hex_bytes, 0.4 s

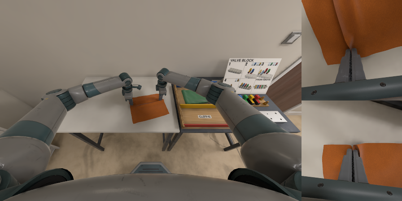R 84 681 545, 0 100 0, 11 0 -99, 2. L -159 679 494, 0 100 1, 11 1 -99, 2. Base. Head 0 52. Camera 687, 0 79 61, 100 0 0

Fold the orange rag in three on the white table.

82F8736ED8CF7EA744FFF8209016FB8D67DD74FFFF800800800800800
